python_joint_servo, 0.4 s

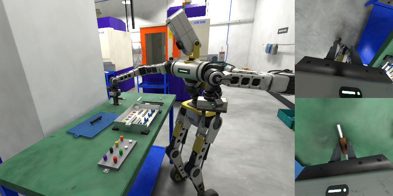R joints 71 69 -82 73 -94 79 -125, 453 -492 15, 0 0 -100, -77 -63 0, 19. L joints 105 94 -97 126 94 -98 -107, 301 385 147, 0 0 -100, 65 -76 0, 39. Torso joints 425. Base. Camera 798 775 478, -44 -84 -32, -88 48 -5
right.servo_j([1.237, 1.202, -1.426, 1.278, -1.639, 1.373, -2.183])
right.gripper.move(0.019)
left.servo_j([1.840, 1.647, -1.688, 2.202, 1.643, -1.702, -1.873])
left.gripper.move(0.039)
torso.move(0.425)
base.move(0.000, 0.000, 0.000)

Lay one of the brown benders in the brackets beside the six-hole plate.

right.servo_j([1.324, 1.227, -1.382, 1.429, -1.646, 1.515, -1.934])
right.gripper.move(0.000)
left.servo_j([1.840, 1.648, -1.688, 2.201, 1.643, -1.701, -1.875])
